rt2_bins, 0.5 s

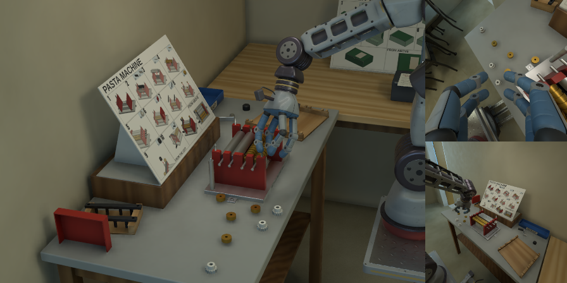R 670 179 167, 8 57 -82, 81 -52 -28, 27, tips 18 -21 147, 18 21 147, -18 22 147, -18 -21 147. Base. Camera 256 1614 976, 33 -82 -46, -94 -35 -5

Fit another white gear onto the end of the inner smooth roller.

0 114 154 65 94 90 170 202 128 128 128 128 128 128 128 128 128 128 128 128 128 128 128
